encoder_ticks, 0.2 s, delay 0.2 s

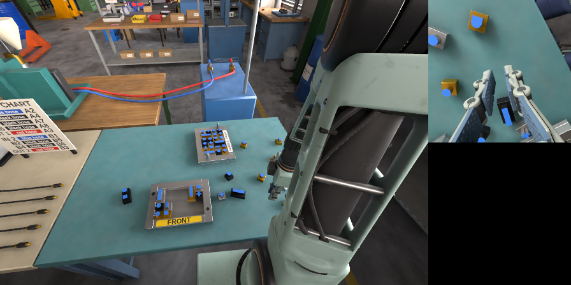R joints 4 13 -22 142 12 26 71, 291 -119 103, -1 1 -100, -95 31 1, 18. Torso joints 415. Base. Camera 0 129 702, 69 -6 -72, -8 -100 0
2093,2198,1794,3669,2190,2349,2853,18,415,0,0,2048

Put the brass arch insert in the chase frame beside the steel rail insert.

2203,2266,1723,3625,2281,2350,2913,18,415,0,0,2048
